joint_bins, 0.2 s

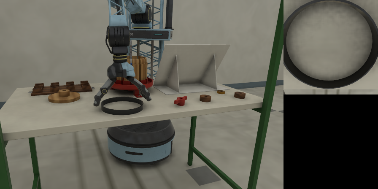R joints 7 74 25 60 -27 53 -102, 913 82 770, -3 3 -100, -51 86 4, 152, tips 0 -113 162, 30 114 162, 0 114 162, -30 114 163. Torso joints 554. Base. Camera 1792 330 1063, -95 -17 -28, -19 98 2

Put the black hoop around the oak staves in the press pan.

128 130 127 127 128 127 128 255 128 125 127 128 125 130 128 125 130 128 125 130 128 128 128 128
